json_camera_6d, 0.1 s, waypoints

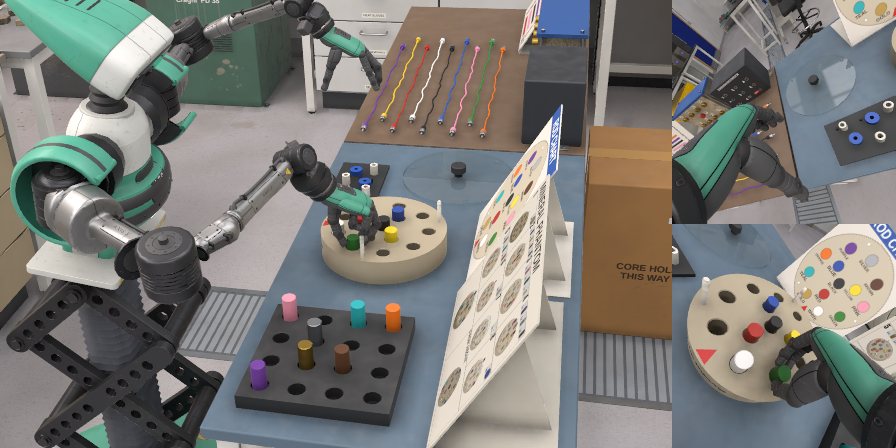R 33 28 1840, 5 86 52, 96 -18 21, 21, tips 15 28 124, 24 63 125, 5 65 125, -10 42 56, -22 42 51. L 33 -315 2179, 5 86 52, -100 1 9, 96, tips 15 12 123, 21 -106 124, 4 -106 125, -13 -107 122, -28 -104 102. Base. Camera 1039, -5 -85 -52
{"right": {"position": [0.033, 0.028, 1.840], "rotation": [-0.271, -0.485, 0.832, 0.961, -0.181, 0.208], "gripper": 0.021, "thumb": [0.015, 0.028, 0.124], "index": [0.024, 0.063, 0.125], "middle": [0.005, 0.065, 0.125], "ring": [-0.010, 0.042, 0.056], "little": [-0.022, 0.042, 0.051]}, "left": {"position": [0.033, -0.315, 2.179], "rotation": [-0.070, 0.518, -0.852, -0.996, 0.005, 0.086], "gripper": 0.096, "thumb": [0.015, 0.012, 0.123], "index": [0.021, -0.106, 0.124], "middle": [0.004, -0.106, 0.125], "ring": [-0.013, -0.107, 0.122], "little": [-0.028, -0.104, 0.102]}, "base": [0.000, 0.000, 0.000]}

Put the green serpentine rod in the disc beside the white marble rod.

{"right": {"position": [0.033, 0.028, 1.840], "rotation": [-0.264, -0.487, 0.832, 0.963, -0.179, 0.201], "gripper": 0.028, "thumb": [0.015, 0.025, 0.123], "index": [0.024, 0.067, 0.125], "middle": [0.005, 0.069, 0.125], "ring": [-0.010, 0.042, 0.057], "little": [-0.021, 0.041, 0.052]}, "left": {"position": [0.033, -0.315, 2.180], "rotation": [-0.079, 0.518, -0.852, -0.996, 0.001, 0.093], "gripper": 0.096, "thumb": [0.015, 0.012, 0.123], "index": [0.021, -0.106, 0.124], "middle": [0.004, -0.106, 0.125], "ring": [-0.013, -0.107, 0.122], "little": [-0.028, -0.104, 0.102]}, "base": [0.000, -0.001, -0.001]}
